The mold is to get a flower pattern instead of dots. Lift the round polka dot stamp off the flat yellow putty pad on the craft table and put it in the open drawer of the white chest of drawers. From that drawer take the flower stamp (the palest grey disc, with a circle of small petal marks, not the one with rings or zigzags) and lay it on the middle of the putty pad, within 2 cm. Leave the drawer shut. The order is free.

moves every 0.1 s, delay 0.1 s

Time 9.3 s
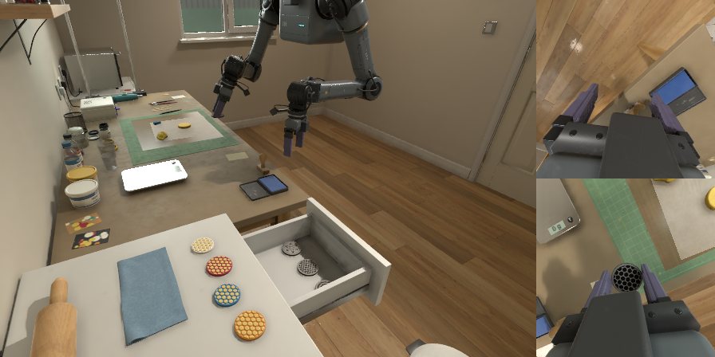C529 R442600565459591492479500598054e475571657 L523618509496600499451497413094e599568558

hold
R500500501
hold
B500503500
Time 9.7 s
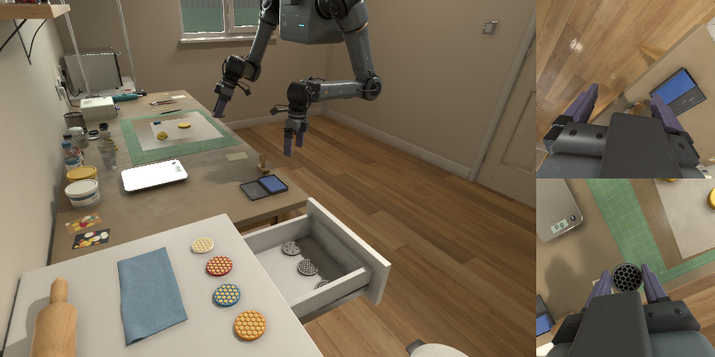C529 R443600565459591491479500598054e475571657 L523618509496600499451497413094e599568558

B500509500
B500516500
B500523501
B500529501
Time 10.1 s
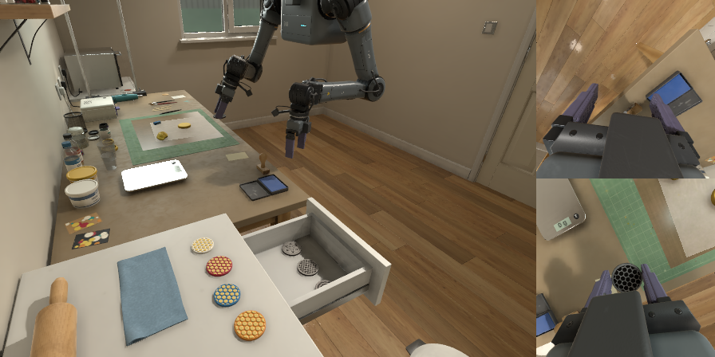C529 R445600559459591491479500598054e478571651 L526618504496600499451497413094e602568553

B500535500
B500540500
B500545501
B500550501
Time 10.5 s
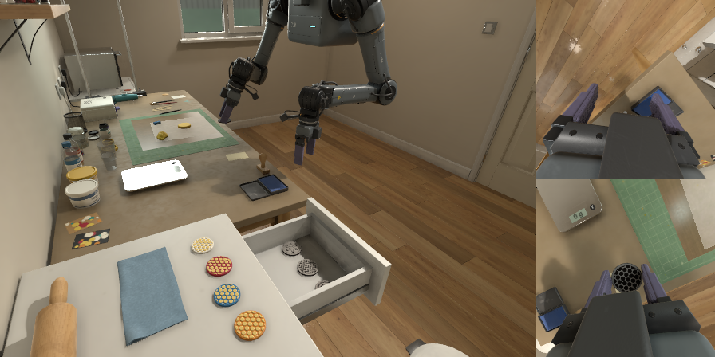C529 R454600544459591491478500598054e486571636 L534618488496600499452497413094e610568537

B500555501
B500559501
B500562501
B500565501
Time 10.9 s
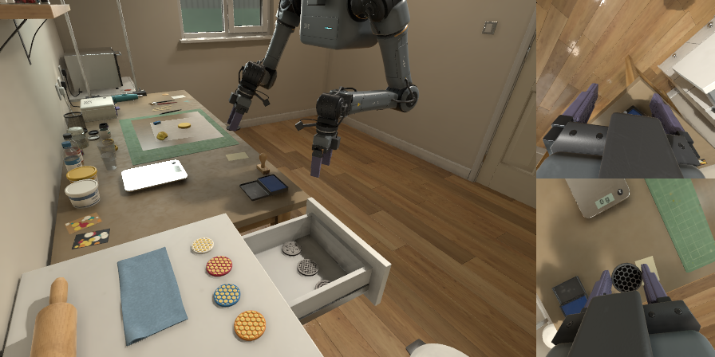C529 R466600520459591491478500598054e498571613 L546618465496600499452497412094e622568515

B500567501
B500569501
B500571501
B500571502
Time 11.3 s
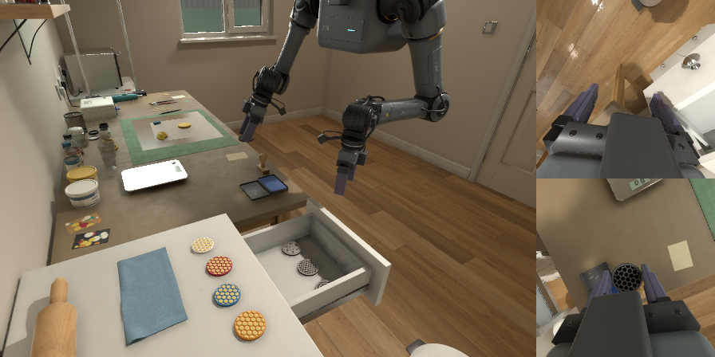C529 R480600493459591491478500598054e513571585 L561618438496600499452497412094e637568488

B500571502
B500571501
B500570501
B500568501
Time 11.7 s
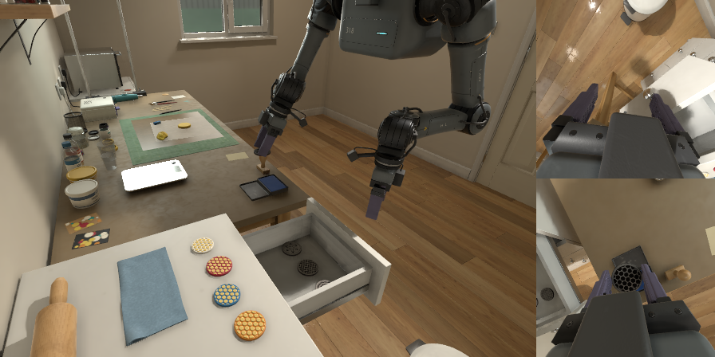C529 R495600465459591491477500597054e527571557 L576618410496600499453497412094e652568460

B500566501
B500563501
B500559501
B500555501
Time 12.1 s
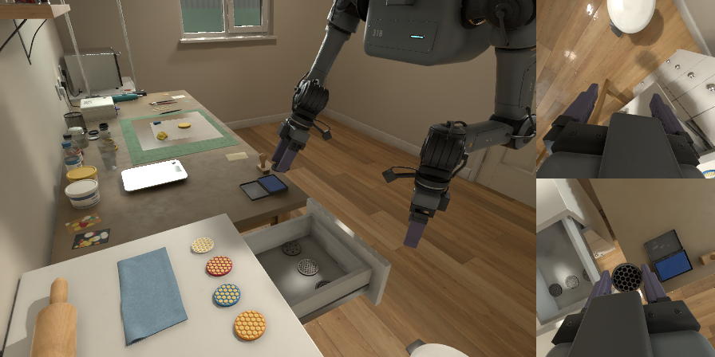C529 R509600439459591491477500597054e540571532 L590618385496600499453497412094e665568436

B500551501
B500547501
B500542501
B500536501
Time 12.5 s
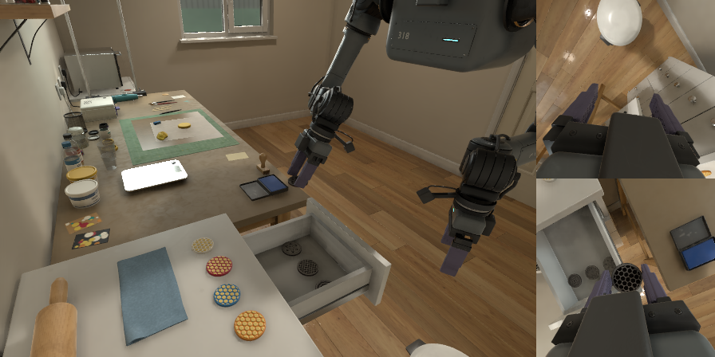C529 R519600420459591491477500597054e550571513 L600618367496600499453497412094e675568417

B500529500
B500523500
B500517500
B500511500
